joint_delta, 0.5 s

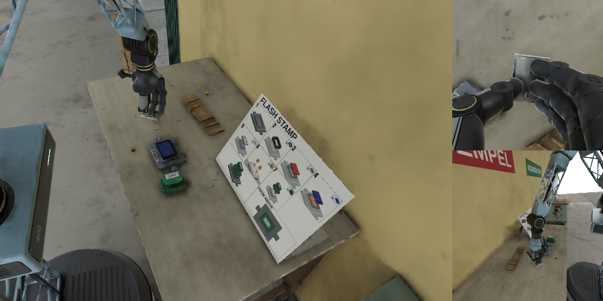R joints -48 41 4 111 -6 28 -3, 441 480 880, 0 0 -100, 51 86 0, 6, tips 0 -18 175, 30 11 176, 0 12 176, -30 23 180. Torso joints 555. Base. Camera 423 -394 1616, 24 62 -75, 96 -28 8

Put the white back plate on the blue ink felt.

R508468472555519468542494t500509497i500500500m500500500r500487495
